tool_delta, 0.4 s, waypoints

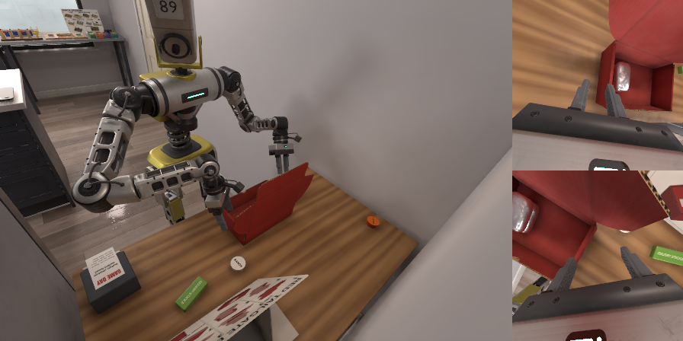R -49 628 542, 29 95 -8, -11 -5 -99, 81. L 172 633 825, 15 81 -57, -79 -25 -56, 30. Base. Camera 1567, 5 61 79, 100 -8 0

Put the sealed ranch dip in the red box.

R491578543516508459500 L500500500500500500500
